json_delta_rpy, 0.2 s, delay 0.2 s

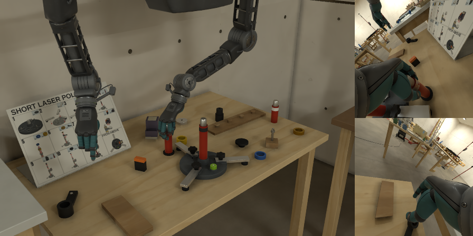R 133 -533 213, 0 0 -100, 83 -56 0, 29, tips 15 16 124, 15 77 126, 6 43 74, -10 40 66. L 5 -148 87, 0 0 -100, -28 96 0, 26, tips 15 -25 124, 24 -66 125, 7 -65 126, -10 -40 65. Base. Camera 1107 -971 805, -71 56 -42, 63 78 -2

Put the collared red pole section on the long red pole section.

{"left": {"position": {"x": 1.1, "y": 0.4, "z": 9.4}, "grip": 0.10, "ring": {"ring_x": 0.0, "ring_y": -0.1, "ring_z": -1.7}}}
